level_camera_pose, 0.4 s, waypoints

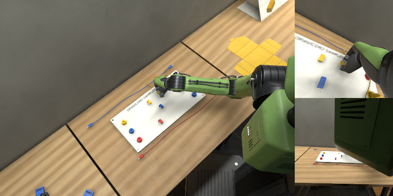R -4 1067 657, -6 100 -4, -54 0 84, 2, tips 15 35 125, 15 60 126, 7 44 68, -10 41 60. Base. Camera 1104, -6 86 50, 100 6 0
R499767414494600496446500584002t500500500i500500500m500500500r500500500 B500500500

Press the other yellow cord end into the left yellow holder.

R498768414490599494449500586000t500505498i500495499m500500499
